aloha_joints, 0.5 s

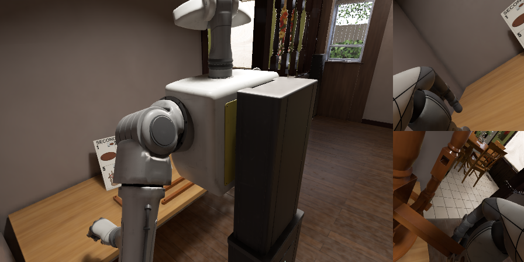R joints -3 73 15 83 54 -67 31, 477 -824 966, -1 1 -100, 75 -66 -2, 14, tips 16 34 134, 24 64 135, 6 65 134, -11 64 131. L joints -22 30 -34 104 -74 -45 103, 424 285 703, 56 15 -82, -79 -21 -58, 13, tips 15 -30 134, 17 -72 135, 7 -47 80, -11 -43 71. Torso joints 730. Base. Camera -326 483 1411, 65 -66 -39, -73 -69 -4
[-0.386, 0.532, -0.600, 1.810, -1.287, -0.780, 1.802, 0.13, 0.015, -0.030, 0.134, 0.017, -0.072, 0.135, 0.007, -0.047, 0.080, -0.011, -0.043, 0.071, -0.058, 1.276, 0.254, 1.450, 0.934, -1.173, 0.548, 0.14, 0.016, 0.034, 0.134, 0.024, 0.064, 0.135, 0.006, 0.065, 0.134, -0.011, 0.064, 0.131, 0.730, 0.000, 0.000, 0.000]

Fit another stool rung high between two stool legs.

[-0.385, 0.532, -0.600, 1.810, -1.287, -0.780, 1.802, 0.13, 0.015, -0.029, 0.134, 0.017, -0.071, 0.135, 0.007, -0.047, 0.080, -0.011, -0.044, 0.070, -0.035, 1.271, 0.228, 1.465, 0.915, -1.184, 0.576, 0.01, 0.015, 0.061, 0.124, 0.023, 0.050, 0.129, 0.006, 0.057, 0.131, -0.010, 0.058, 0.129, 0.730, 0.000, 0.000, 0.000]
